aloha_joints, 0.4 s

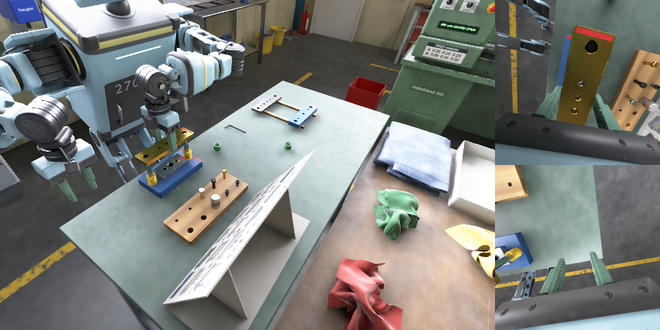R joints 131 78 -108 122 -86 90 39, 384 -383 151, 0 0 -100, 8 -100 0, 43. L joints 108 -5 -86 91 88 -95 9, 373 -114 140, 0 0 -100, 100 5 0, 56. Torso joints 457. Base. Camera 975 -494 660, -44 60 -67, 78 62 4
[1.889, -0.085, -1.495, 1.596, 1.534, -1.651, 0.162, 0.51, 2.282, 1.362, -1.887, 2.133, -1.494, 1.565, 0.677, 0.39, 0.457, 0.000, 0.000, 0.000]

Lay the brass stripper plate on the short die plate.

[1.885, -0.085, -1.498, 1.597, 1.529, -1.649, 0.163, 0.42, 2.282, 1.363, -1.887, 2.135, -1.495, 1.564, 0.678, 0.39, 0.457, 0.000, 0.000, 0.000]
